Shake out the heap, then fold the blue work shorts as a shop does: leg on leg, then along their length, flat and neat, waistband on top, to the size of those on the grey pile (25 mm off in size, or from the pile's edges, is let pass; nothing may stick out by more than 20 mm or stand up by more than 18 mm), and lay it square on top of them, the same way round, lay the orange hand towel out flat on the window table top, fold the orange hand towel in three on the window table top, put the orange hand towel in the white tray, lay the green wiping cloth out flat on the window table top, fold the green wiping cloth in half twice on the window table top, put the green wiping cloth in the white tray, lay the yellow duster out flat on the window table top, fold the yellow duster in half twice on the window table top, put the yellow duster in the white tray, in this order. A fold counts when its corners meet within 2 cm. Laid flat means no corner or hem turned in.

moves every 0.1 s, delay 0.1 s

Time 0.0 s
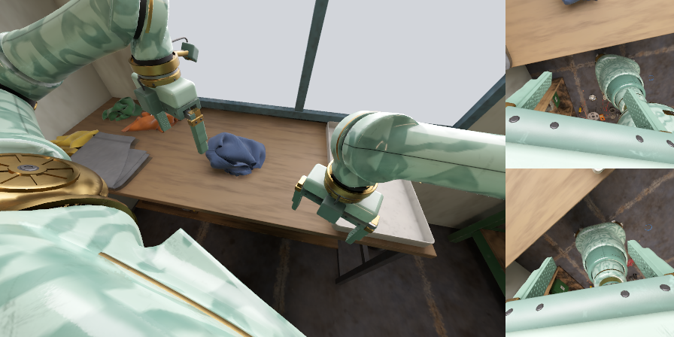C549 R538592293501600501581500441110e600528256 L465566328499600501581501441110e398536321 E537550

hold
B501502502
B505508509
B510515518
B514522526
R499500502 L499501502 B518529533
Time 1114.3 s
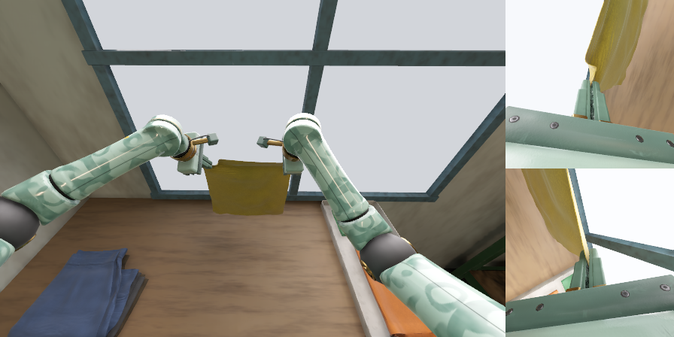C537 R530592374498582557499443582002e566586295 L466593374525579556500558419002e401561293 E500538

R500520499e499523502 L500520500e498523502
R500520499e499523502 L500520500e498522502
R500520499e499523502 L500520499e498522502
R500521500e498523502 L500520499e498522502
R500519500e498523502 L500519499e498521502
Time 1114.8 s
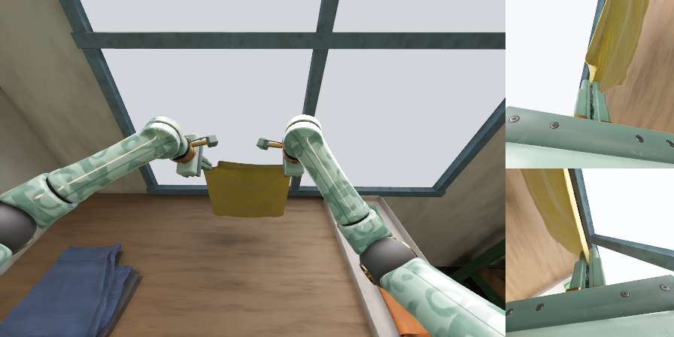C537 R529592372498582557499443582002e566587293 L466593372525579556501558419002e401562292 E500538

R500518499e498523503 L500518500e498521502
R501517499e497523503 L500517500e497521503
R501513499e495522504 L500513499e497519503
R500507499 L499507499
hold
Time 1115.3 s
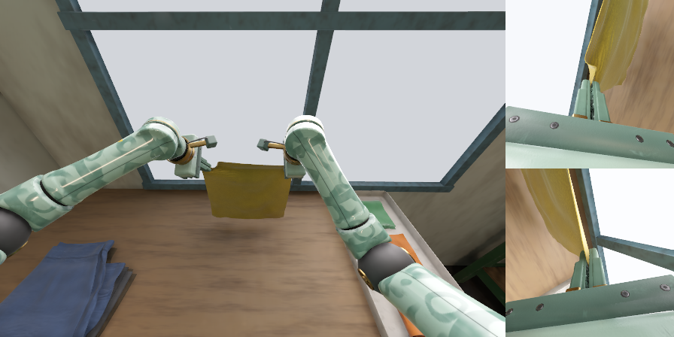C537 R530590369498582557499443582002e564589292 L466591369525579556501558419002e400562291 E500538

R500499499
hold
hold
hold
hold
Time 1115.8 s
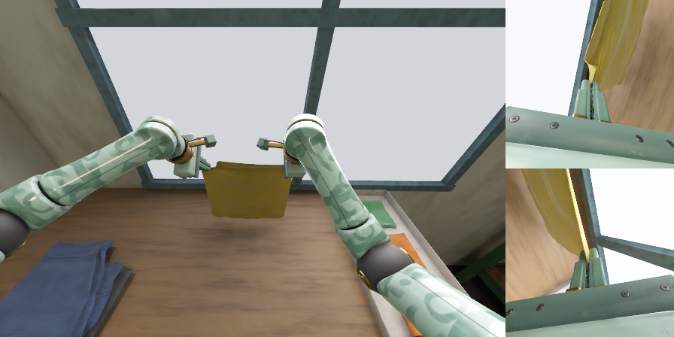C537 R529590368498582557499443582002e564589292 L466591369525579556500558419002e399562291 E500538

hold
hold
hold
E500512
E500537
E500565
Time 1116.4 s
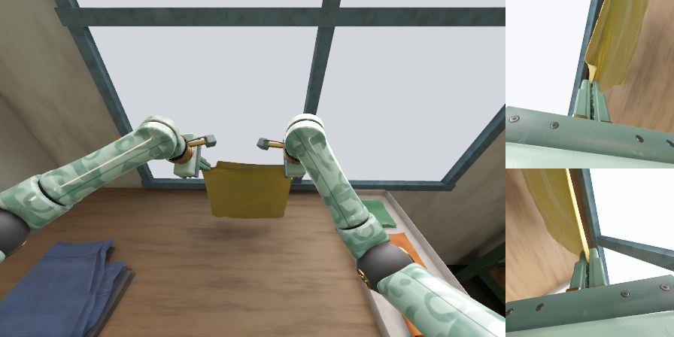C538 R529590368498582557499443582002e564589292 L466591369525579556500558419002e400562291 E500539

E500580
E500574
E500549
hold
hold
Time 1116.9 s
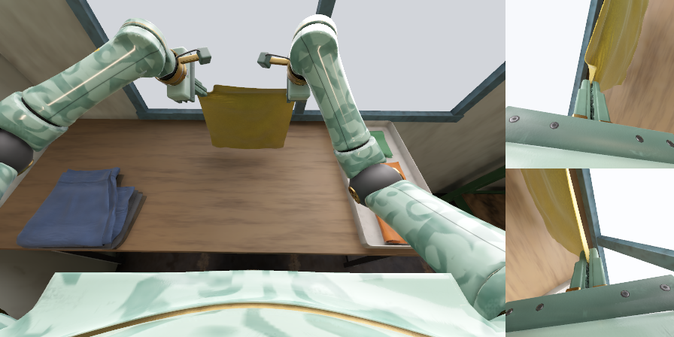C557 R530584373499582557499443582002e564582296 L466584374526579556500558419002e400555296 E500558

hold
hold
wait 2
R501504497 L500504497
R501510494 L500510494
R501517491500501500500 L500517491501501499500
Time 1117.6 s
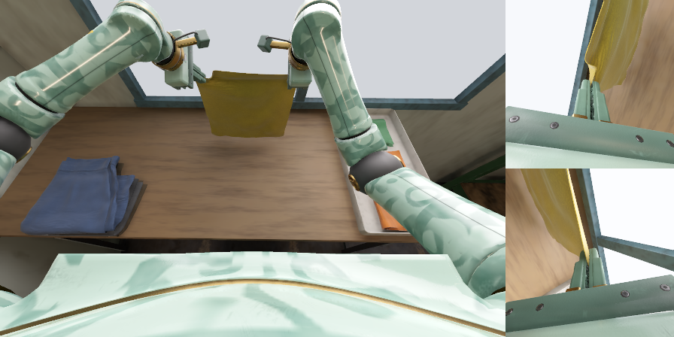C559 R530584373499582557499443582002e565582297 L466584374526579556500558419002e399555296 E500560

R502521489 L500521488
R502523485 L501524484
R501523480 L501524481
R501523476 L500524478
R500524474500500500500 L499523476
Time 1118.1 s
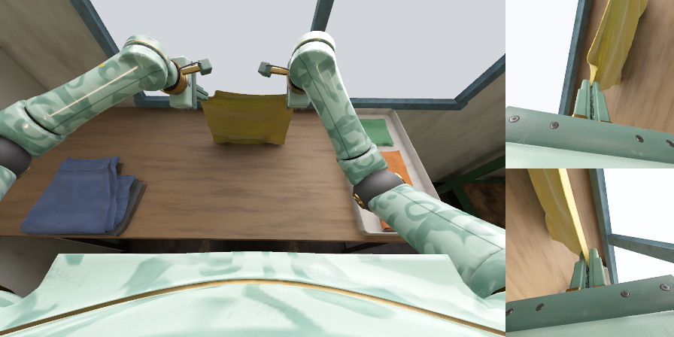C559 R531595367499582557500443582002e568590289 L466596367527578557500559419002e396561291 E500560

R500524474 L499523475
R500524474500500500500 L499523475
R500524475 L500523474501500500500
R500524476 L499524474
R500524475501500500500 L499524474
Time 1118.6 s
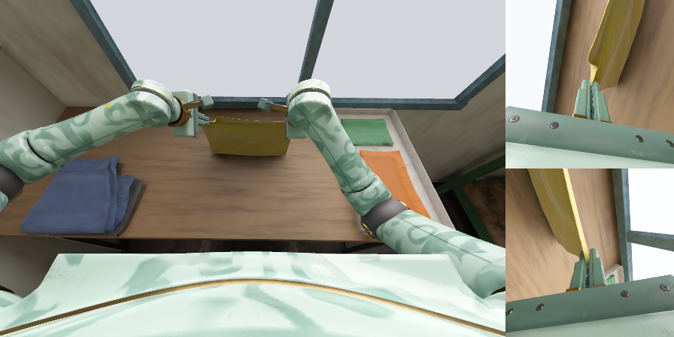C559 R531608353499582558500442582002e574599277 L466608354527578557500559419002e391568283 E500560

R501525475 L498524475
R501525475 L499523474
R501524475 L501523474501500501500
R501522475 L501522475
R499520476501500500500 L501522476501500500500
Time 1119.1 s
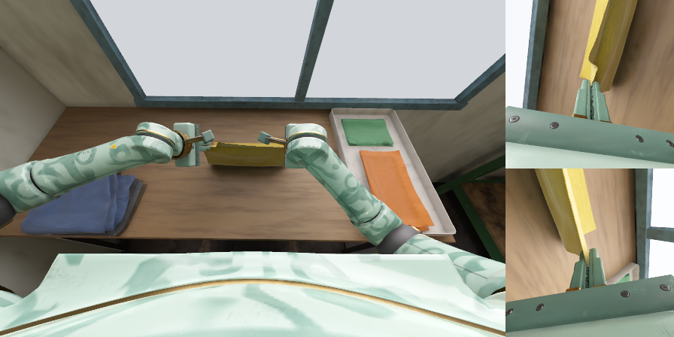C559 R531621340499581559500441581002e581604264 L466621340527577558500560420002e388574274 E500560

R499520476502500500500 L500522477502500500500
R498520476502500500500 L499522476
R499520476502500499500 L499521475502500500500
R499520476502500499500 L500520475502500500500
R499520475502500500500 L500520475502500500500
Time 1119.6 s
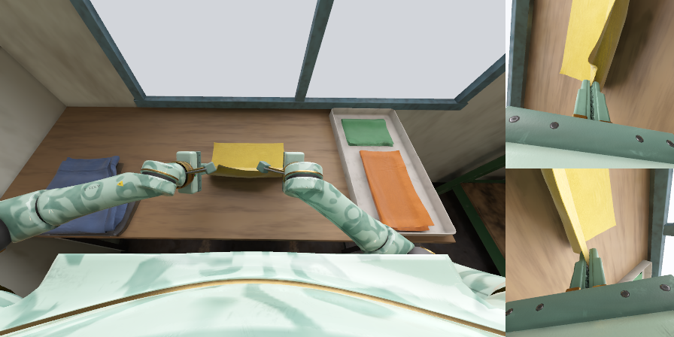C559 R530632327499579561500439579002e587606253 L466633328527575560500562422002e387580265 E500560

R500520474 L500520476502500500500
R500520474502500500500e511501484 L500520477502500500500
R499519476 L500519477502500500500
R499515478501499500500 L500516478502500500500
R500511481501500500500 L499512480502500500500
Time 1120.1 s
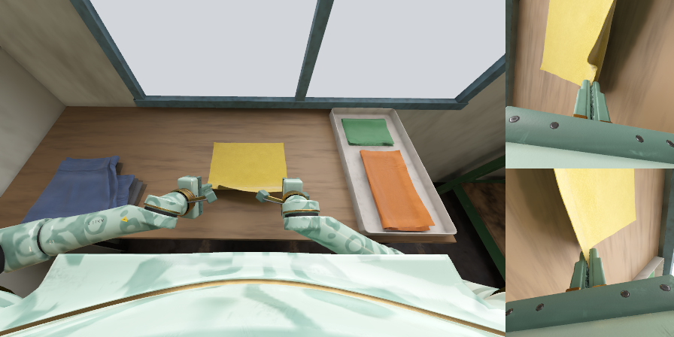C559 R530642314499577564500436577002e592606244 L466643315527573562500565424002e386584255 E500560

R501510482502500500500 L499510481
R501510483 L500509481501500500500
R500511482501500500500 L500509481502500500500e500502490
R500511482501500500500 L499509482
R499509485 L499508485
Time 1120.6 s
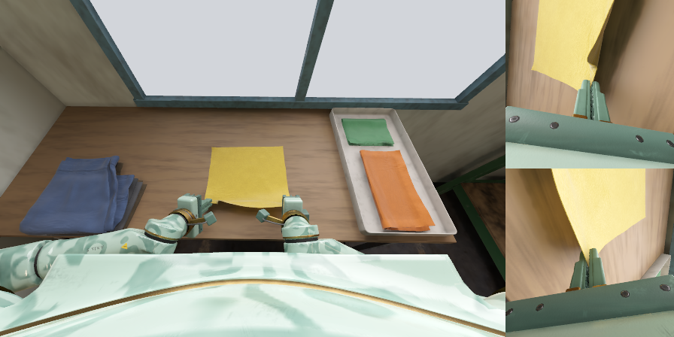C559 R530648304499575566500434575002e595605237 L466649304527571565500567426002e386586248 E500560

R500506490501500500500 L500506489
R500503495 L500503495501499500500
L500501498
hold
hold
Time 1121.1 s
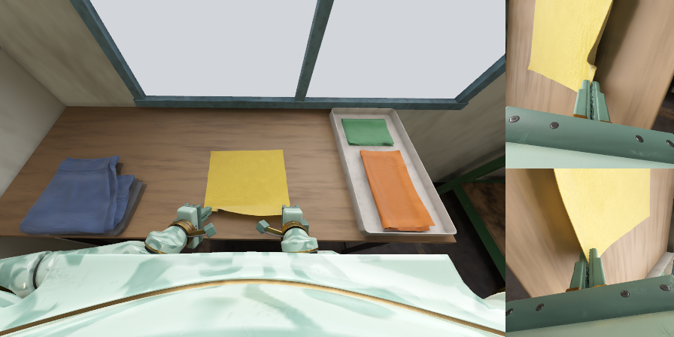C559 R530651299499574567500433574002e595605234 L466652300527570566500568427002e386587245 E500560

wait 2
R500499500500500500515 L500499500500500500514
R500499500500500500507 L499499500499500500507
R500500500499499501500
R499500500499499501506
R500499499500499501500 L500499500500500500505
